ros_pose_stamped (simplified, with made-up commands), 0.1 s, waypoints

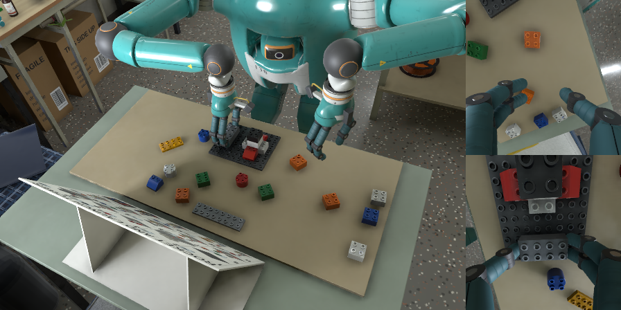R 399 -47 42, 1 1 -100, 100 -7 1, 59, tips 0 -38 145, 12 38 146, -12 38 147. L 441 229 127, 0 0 -100, -82 57 0, 44, tips 0 31 146, 12 -30 147, -12 -30 147. Base. Camera 1056 305 784, -59 -31 -75, -38 92 -8
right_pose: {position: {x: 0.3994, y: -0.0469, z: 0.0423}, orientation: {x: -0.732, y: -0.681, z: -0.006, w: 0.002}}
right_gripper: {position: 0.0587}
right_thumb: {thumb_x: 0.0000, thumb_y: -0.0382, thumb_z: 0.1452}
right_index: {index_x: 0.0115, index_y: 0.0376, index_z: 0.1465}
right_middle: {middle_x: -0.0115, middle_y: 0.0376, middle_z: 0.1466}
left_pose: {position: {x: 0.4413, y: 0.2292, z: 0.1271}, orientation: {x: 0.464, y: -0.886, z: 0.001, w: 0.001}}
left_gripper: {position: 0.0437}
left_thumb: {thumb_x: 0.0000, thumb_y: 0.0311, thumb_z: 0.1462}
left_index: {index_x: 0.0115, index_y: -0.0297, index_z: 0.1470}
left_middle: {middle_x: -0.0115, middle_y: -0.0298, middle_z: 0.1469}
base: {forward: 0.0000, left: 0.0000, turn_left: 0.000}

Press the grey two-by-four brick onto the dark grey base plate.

right_pose: {position: {x: 0.3999, y: -0.0468, z: 0.0383}, orientation: {x: -0.732, y: -0.681, z: -0.006, w: 0.002}}
right_gripper: {position: 0.0438}
right_thumb: {thumb_x: 0.0000, thumb_y: -0.0266, thumb_z: 0.1434}
right_index: {index_x: 0.0115, index_y: 0.0282, index_z: 0.1454}
right_middle: {middle_x: -0.0115, middle_y: 0.0282, middle_z: 0.1456}
left_pose: {position: {x: 0.4411, y: 0.2285, z: 0.1265}, orientation: {x: 0.463, y: -0.886, z: 0.001, w: 0.000}}
left_gripper: {position: 0.0431}
left_thumb: {thumb_x: 0.0000, thumb_y: 0.0312, thumb_z: 0.1461}
left_index: {index_x: 0.0115, index_y: -0.0298, index_z: 0.1469}
left_middle: {middle_x: -0.0115, middle_y: -0.0299, middle_z: 0.1469}
base: {forward: 0.0005, left: 0.0004, turn_left: 0.000}
